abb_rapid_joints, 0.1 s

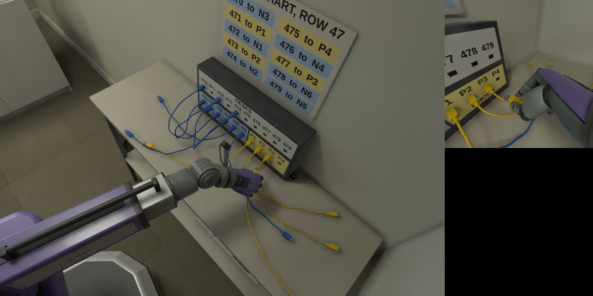R joints 0 90 60 -19 -40 79, 767 -18 91, 53 36 -77, 55 -83 -1, 0, tips 16 37 122, 16 61 122, 7 33 70, -8 29 64, -17 31 57. Torso joints 542. Base. Camera 419 -312 873, 33 46 -82, 85 -52 5
MoveAbsJ [0.5,89.5,59.6,-18.6,-40.4,78.7], vmax, fine, tool0;
g_MoveTo 0.0;
Set_thumb [16.2,37.0,121.5];
Set_index [15.9,61.1,122.0];
Set_middle [6.7,32.8,70.1];
Set_ring [-8.0,28.6,64.5];
Set_little [-17.0,30.9,56.5];
Set_torso [542.0];
Set_base [0.0,0.0,0.0];

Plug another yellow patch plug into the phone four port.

MoveAbsJ [-2.5,90.3,98.8,-33.2,-48.0,98.2], vmax, fine, tool0;
Set_thumb [18.3,55.6,113.4];
Set_index [18.9,42.4,116.2];
Set_middle [6.7,32.9,69.7];
Set_ring [-8.2,28.5,63.2];
Set_little [-16.5,30.4,58.1];
Set_base [0.1,0.1,0.0];
